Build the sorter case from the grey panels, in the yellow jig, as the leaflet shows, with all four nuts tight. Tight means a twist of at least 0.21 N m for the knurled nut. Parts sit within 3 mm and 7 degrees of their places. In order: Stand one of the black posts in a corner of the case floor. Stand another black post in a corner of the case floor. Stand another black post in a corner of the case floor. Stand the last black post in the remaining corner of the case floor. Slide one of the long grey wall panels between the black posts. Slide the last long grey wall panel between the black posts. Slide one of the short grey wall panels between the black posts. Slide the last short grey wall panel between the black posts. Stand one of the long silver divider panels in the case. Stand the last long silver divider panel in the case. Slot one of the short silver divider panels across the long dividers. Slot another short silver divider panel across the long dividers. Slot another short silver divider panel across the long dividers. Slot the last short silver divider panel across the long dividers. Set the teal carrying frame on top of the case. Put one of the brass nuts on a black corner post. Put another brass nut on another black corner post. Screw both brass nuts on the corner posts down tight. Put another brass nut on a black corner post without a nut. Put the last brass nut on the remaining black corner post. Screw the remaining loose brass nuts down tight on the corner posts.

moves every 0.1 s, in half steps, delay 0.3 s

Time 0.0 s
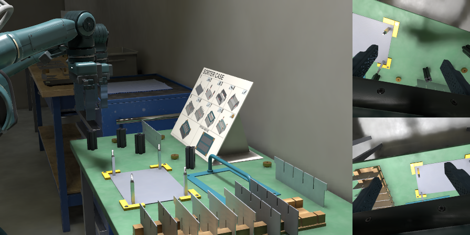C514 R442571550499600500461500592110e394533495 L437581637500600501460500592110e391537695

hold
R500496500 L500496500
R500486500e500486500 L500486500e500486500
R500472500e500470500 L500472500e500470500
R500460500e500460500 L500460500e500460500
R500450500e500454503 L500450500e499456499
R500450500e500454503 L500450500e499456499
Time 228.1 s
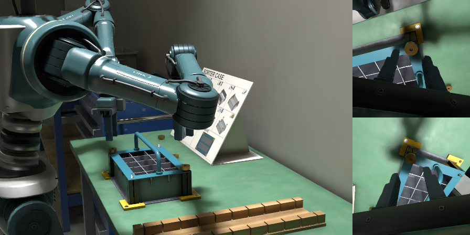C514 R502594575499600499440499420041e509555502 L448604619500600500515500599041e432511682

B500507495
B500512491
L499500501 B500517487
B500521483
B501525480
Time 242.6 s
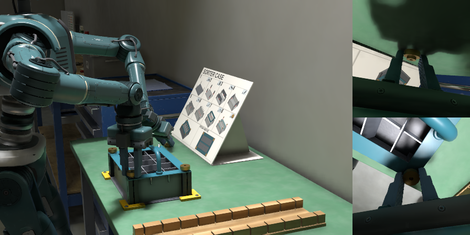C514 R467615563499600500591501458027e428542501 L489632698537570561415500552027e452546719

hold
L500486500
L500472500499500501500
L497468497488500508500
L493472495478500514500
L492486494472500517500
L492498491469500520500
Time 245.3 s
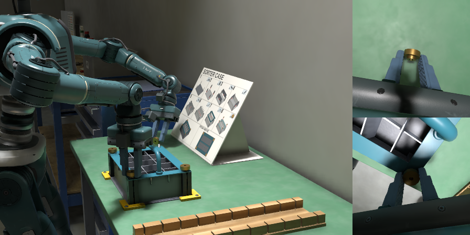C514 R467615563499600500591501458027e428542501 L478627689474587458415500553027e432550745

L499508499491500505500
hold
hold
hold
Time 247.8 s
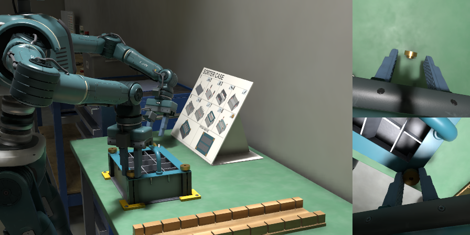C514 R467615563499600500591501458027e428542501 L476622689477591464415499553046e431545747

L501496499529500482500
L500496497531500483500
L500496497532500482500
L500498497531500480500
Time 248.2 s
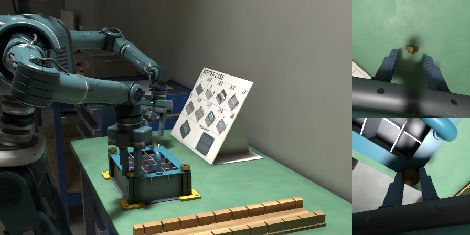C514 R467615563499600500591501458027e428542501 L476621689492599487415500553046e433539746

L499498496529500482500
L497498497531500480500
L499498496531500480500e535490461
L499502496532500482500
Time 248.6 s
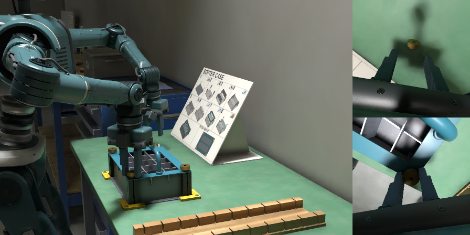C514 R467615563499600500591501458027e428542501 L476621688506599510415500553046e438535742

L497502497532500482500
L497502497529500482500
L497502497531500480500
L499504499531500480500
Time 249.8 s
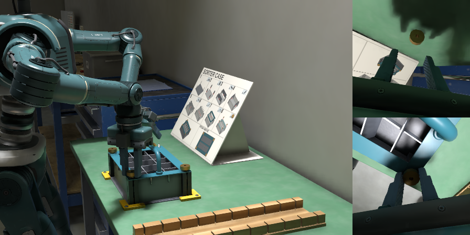C514 R467615563499600500591501458027e428542501 L476621687537571560415500552046e455539714

L493500504499502501500
L496500504
hold
hold
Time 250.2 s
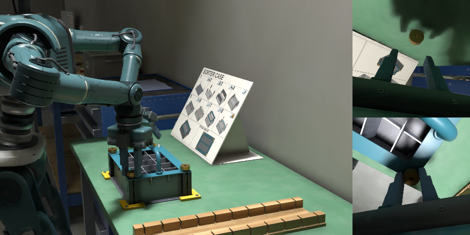C514 R467615563499600500591501458027e428542501 L475621687537571560415500553046e455539714

L500520500
L500538500500500500495
L500538500
L500532500
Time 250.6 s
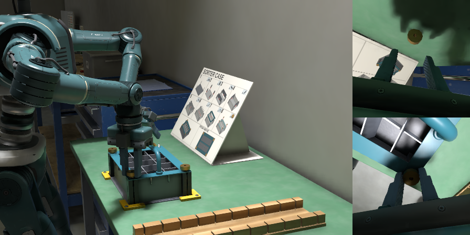C514 R467615563499600500591501458027e428542501 L475622687538571560415500553046e455539715

L500530500
L500526500
L500516500
hold
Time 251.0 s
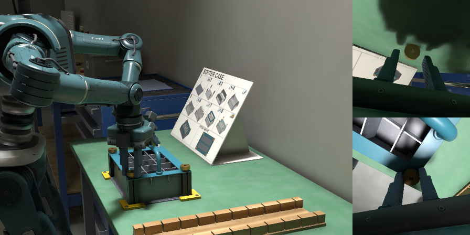C514 R467615563499600500591501458027e428542501 L475630688537571560415500553041e455544713

hold
L500500500500500500460
hold
hold
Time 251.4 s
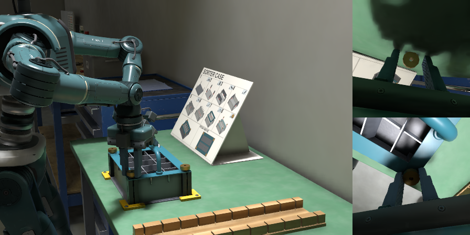C514 R467615563499600500591501458027e428542501 L475633688538571560415500553041e455546713

hold
hold
hold
hold
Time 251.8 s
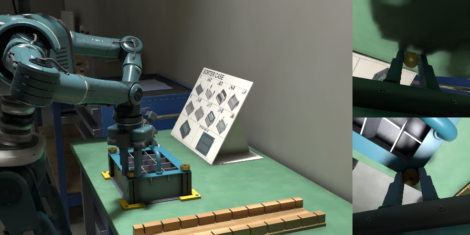C514 R467615563499600500591501458027e428542501 L475633688538571560415500553026e455546713

hold
L500484500
L500470497497500500500
L504462483488496495500
L507464472476492492500
L506476471476490492500
L506488476481492493500
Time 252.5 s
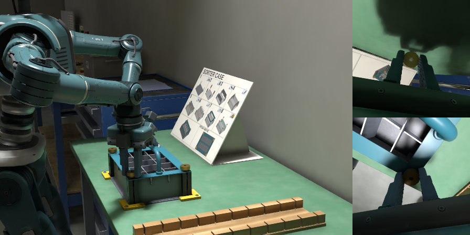C514 R467615563499600500591501458027e428542501 L475629687538572559415501553025e455544714

L504496478481494493500
L504496478481494493500
L504496478482494495500
L505494479480492496500
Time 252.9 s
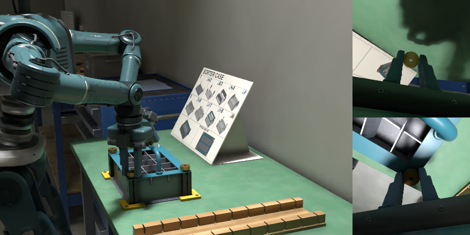C514 R467615563499600500591501458027e428542501 L476624682539578549413514547025e454541718

L504494480480492496500
L503494479482494495500
L504496478483494496500
L505494479482492498500
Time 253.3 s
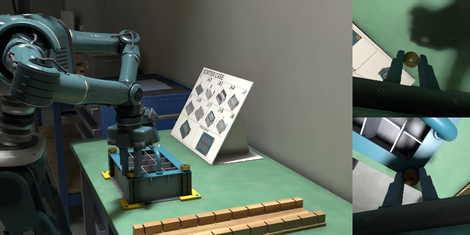C514 R467615563499600500591501458027e428542501 L477623677540583539411524540025e452541720

L504492480480492496500
L503492479480494496500
L504492480482494498500
L505492479482492498500
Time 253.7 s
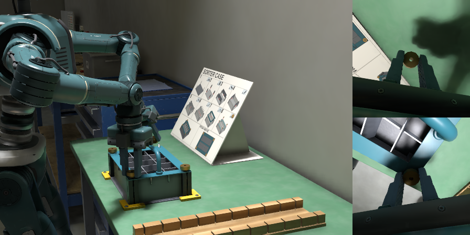C514 R467615563499600500591501458027e428542501 L478622672540587530410531531025e451542723

L504492478480492496500
L503492479482494498500
L504490480480494499500
L504490480480492499500
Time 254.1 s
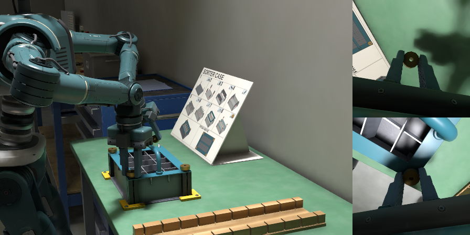C514 R467615563499600500591501458027e428542501 L479620668541589519409537521025e449543726

L504490480480492499500
L503490479482492498500e495500507
L503490479483492499500
L503490479482492500500
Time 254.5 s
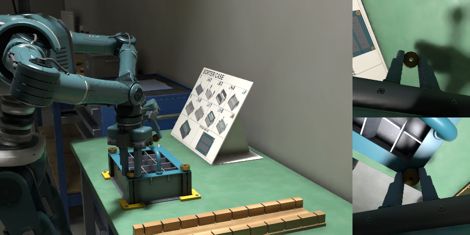C514 R467615563499600500591501458027e428542501 L479618663541591508409540510025e448544729

L504490480482492500500
L504490480480492499500
L503490479482492500500
L504490478482490500500
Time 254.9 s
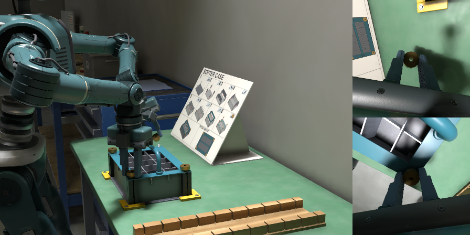C514 R467615563499600500591501458027e428542501 L480616659542591500409542500025e446544730

L505492479482490500500
L504490480482492500500
L503490479480492502500
L503490479481492503500
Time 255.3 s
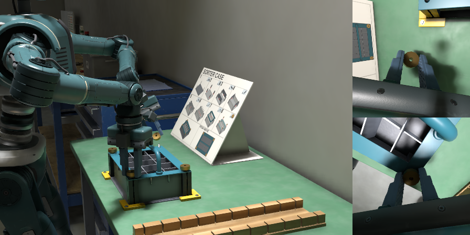C514 R467615563499600500591501458027e428542501 L480614655542590489409541489025e445546732

L503492479481492503500
L504492480483492502500
L504492480483492502500
L503490479481492503500
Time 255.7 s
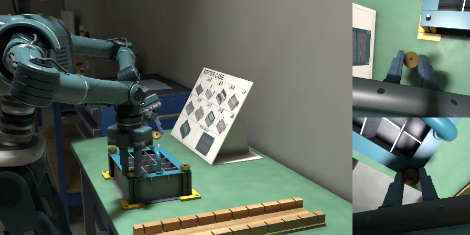C514 R467615563499600500591501458027e428542501 L481612649542588478410536475025e443549733

L503490479481492503500
L501492480481492503500
L503492479481492503500
L503492479481492503500e496508501
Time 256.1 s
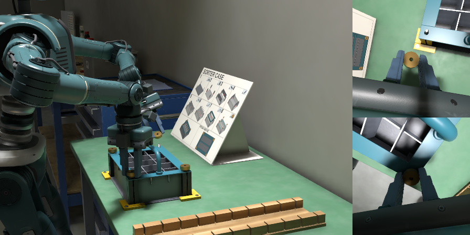C514 R467615563499600500591501458027e428542501 L482610645541585469411530465025e442551734

L503490479481492503500
L502490482480494505500
L504492480481494506500
L503494479483492505500
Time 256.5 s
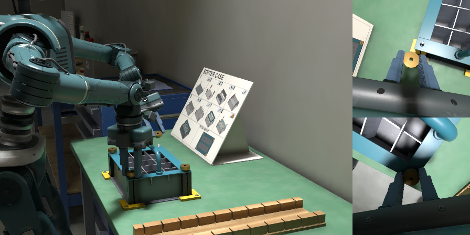C514 R467615563499600500591501458027e428542501 L483608640542582460413523456025e441554734

L503492479483492505500
L503492479481494506500
L504492480481494506500
L501494480483494505500
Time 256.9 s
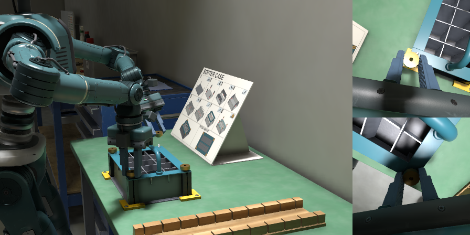C514 R467615563499600500591501458027e428542501 L483606636541577451415513449025e440557734

L501496489
hold
hold
L500516500499500501500
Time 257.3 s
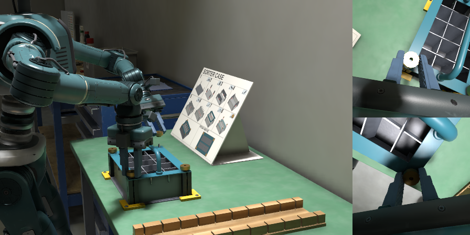C514 R467615563499600500591501458027e428542501 L484605631540571443417502444025e439560734

L500532500
L500532500
L499524499
L500518497e502504496
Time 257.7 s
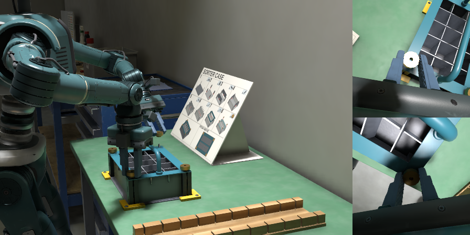C514 R467615563499600500591501458027e428542501 L484606631540571442417501443025e438561734

L501516499
L501510501
hold
hold
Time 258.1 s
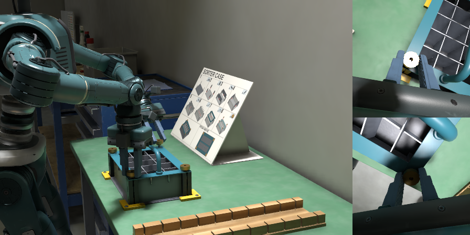C514 R467615563499600500591501458027e428542501 L484612631540571442417500444025e437564733

L500502500500498500513
hold
hold
L500500500
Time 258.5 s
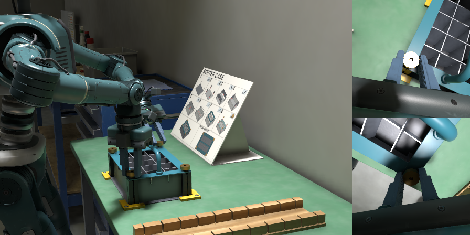C514 R467615563499600500591501458027e428542501 L484613631540571442417500444025e437564733

L500502500507500505500
L500504500518500514500
L501504499526500520500
L501504501529500520500
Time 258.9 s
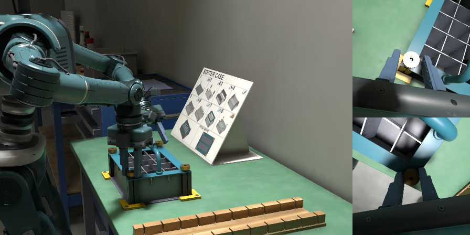C514 R467615563499600500591501458027e428542501 L484613631540571442418500443038e437565733

L499502501530500519500
L499502501530500519500
L499504501529502520500
L499504501530500521500
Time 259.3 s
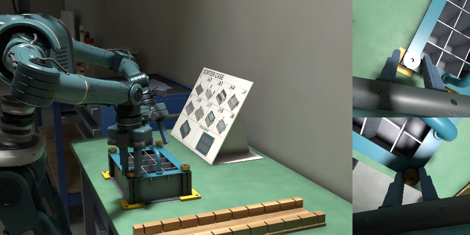C514 R467615563499600500591501458027e428542501 L484614631530585457418500443038e445559727

L499502501529500520500e531470445
L499500501529500520500
L500500503529500520500
L500500503527500518500
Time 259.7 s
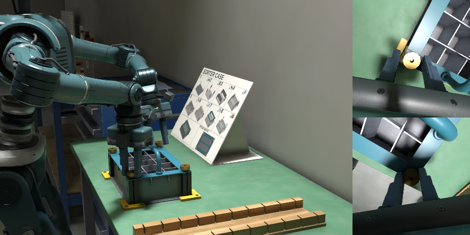C514 R467615563499600500591501458027e428542501 L484615632516596478418501443038e452554716

L499498501521500514500
hold
L500500500503500500500
hold
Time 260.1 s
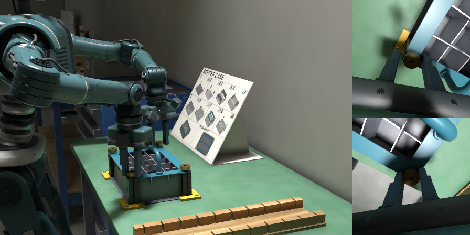C514 R467615563499600500591501458027e428542501 L484615632502600498418501443038e457549704

L501500499500500500500
hold
L500500500
R500502500500522500500 L500500500500524500462
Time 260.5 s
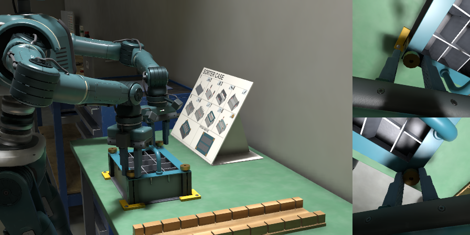C514 R467615563499600500591501458027e428542501 L483614632501600501418501443038e458548701

R500502500500562500500 L500500500500568500500
R500502500500590500500 L500500500500596500500
R500502500500600500500 L500500500500606500500
R500502500500600500500 L501500501500608500500
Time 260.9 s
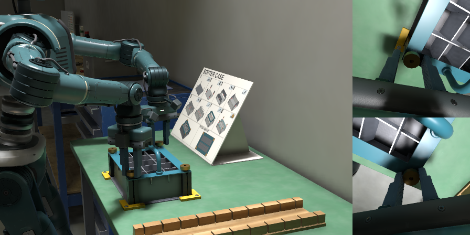C514 R467615563499600500585501447027e428542501 L484614632501600501411501455034e458548701

R500502500500600500500 L501500501500608500500
R500502500500600500500 L501500501500608500500
R500502500500598500500e503494500 L501500501501606499500
R500502500500600500500 L503500500501608499500
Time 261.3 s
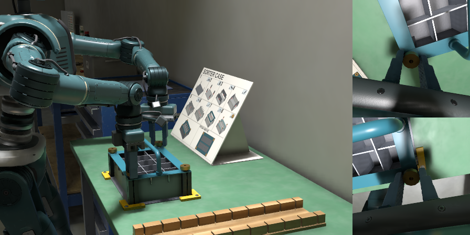C514 R467615563499600500527500404027e427542501 L483614632500600500405500533027e458546701

R500502500500600500500 L503500500500608500500
R500502500500598500500 L503500500500608500500
R500502500500600500500 L503502500500608500500
R500502500500600500500 L503502500500608500500
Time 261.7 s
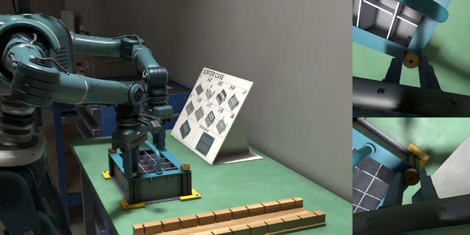C514 R467615563499600500454499411027e428542501 L483614632501600501458500591027e459544701

R500502500500600500500 L503502500500608500500
R500502500500600500500 L503502500500608500500
R500502500500598500500 L503502500500606500500
R500502500500554500510 L503502500500560500510
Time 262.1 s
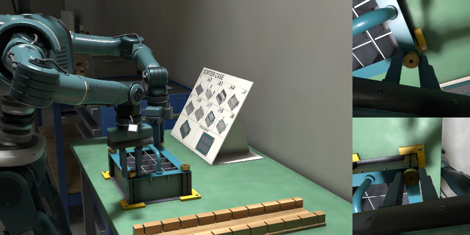C514 R467615563499600500406499466027e427542501 L483615632500600501537499593027e459543701

R500502500500472500500 L503502500500476500500
R500502500500414500500 L501500499500418500500
R501500501500398500500 L499500499500398500500
R500500500500398500500 L500500500500396500500
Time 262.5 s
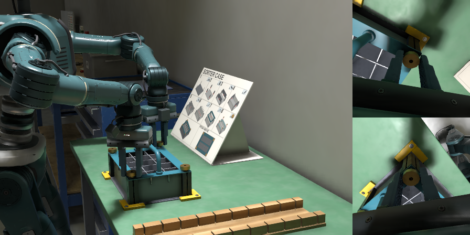C514 R467615563499600500401499514035e427543501 L484615632500600501579499561033e459542700

R500500500500396500500 L500500500500396500500
R501500499500396500500e501492499 L500500500500398500500
R500500500500396500500 L500500500500398500500
R500500500500396500500 L500500500500398500500
